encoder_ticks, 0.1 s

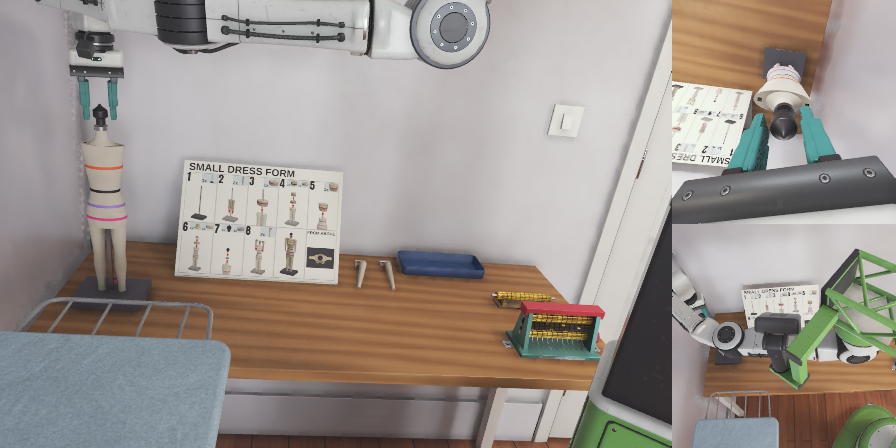R joints -39 86 83 44 -82 -92 28, 969 145 432, 0 0 -100, 55 84 0, 38. Torso joints 570. Base. Camera -2 776 683, 48 -79 -38, -82 -56 10
1610,3027,2990,2549,1114,1001,2370,38,570,0,0,2048

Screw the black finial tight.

1611,3023,2979,2547,1125,997,2058,38,570,0,0,2048
